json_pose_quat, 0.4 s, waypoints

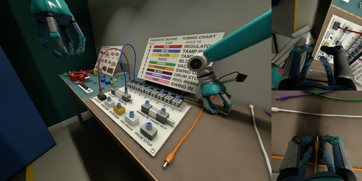R 474 -350 20, -35 -44 -83, -18 90 -40, 32, tips 0 -23 123, 22 0 123, 0 23 123, -22 0 123. L 454 195 234, -4 -9 -99, 95 31 -7, 32, tips 0 22 123, 23 0 123, 0 -23 123, -23 0 123. Base. Head 0 25. Camera 169 0 248, 91 0 -43, 0 -100 0
{"right": {"position": [0.474, -0.350, 0.020], "rotation": [0.195, 0.047, -0.955, 0.219], "gripper": 0.032, "thumb": [0.000, -0.023, 0.123], "index": [0.022, 0.000, 0.123], "middle": [0.000, 0.023, 0.123], "ring": [-0.022, 0.000, 0.123]}, "left": {"position": [0.454, 0.195, 0.234], "rotation": [0.009, 0.584, 0.810, -0.050], "gripper": 0.032, "thumb": [0.000, 0.022, 0.123], "index": [0.023, 0.000, 0.123], "middle": [0.000, -0.023, 0.123], "ring": [-0.023, 0.000, 0.123]}, "base": [0.000, 0.000, 0.000], "head": [-0.001, 0.438]}

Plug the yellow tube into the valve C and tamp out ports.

{"right": {"position": [0.474, -0.350, 0.018], "rotation": [0.195, 0.048, -0.955, 0.218], "gripper": 0.024, "thumb": [0.000, -0.018, 0.123], "index": [0.017, 0.000, 0.123], "middle": [0.000, 0.019, 0.123], "ring": [-0.017, 0.000, 0.124]}}
